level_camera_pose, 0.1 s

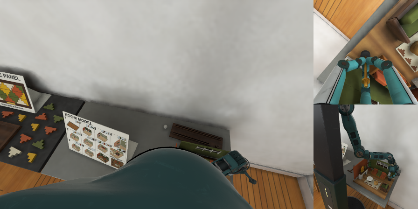R 406 849 126, -3 100 2, -100 -3 -3, 0, tips 0 -9 152, 7 4 152, -7 4 152. Base. Camera 922, 0 83 55, 100 0 0
R601712282497600502400497497000t500500500i500500500m500500500 B500500500

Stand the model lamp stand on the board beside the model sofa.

R602713282497600502400497497003t500515492i483490488m518489487
